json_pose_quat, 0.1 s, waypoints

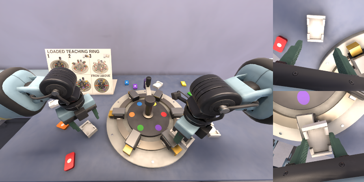R 361 -168 100, -1 -1 -100, 59 -81 0, 47. L 421 212 88, 0 -1 -100, 69 -72 1, 72. Base. Head 0 41. Camera 215 1 448, 75 0 -66, 0 -100 0
{"right": {"position": [0.361, -0.168, 0.100], "rotation": [0.002, 0.951, 0.310, -0.005], "gripper": 0.047}, "left": {"position": [0.421, 0.212, 0.088], "rotation": [0.003, 0.928, 0.372, 0.000], "gripper": 0.072}, "base": [0.000, 0.000, 0.000], "head": [0.001, 0.722]}

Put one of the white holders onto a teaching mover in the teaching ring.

{"right": {"position": [0.367, -0.136, 0.096], "rotation": [-0.002, 0.964, 0.265, -0.003], "gripper": 0.038}, "left": {"position": [0.429, 0.238, 0.078], "rotation": [0.000, 0.894, 0.448, 0.001]}, "base": [0.001, 0.000, 0.000], "head": [0.003, 0.722]}
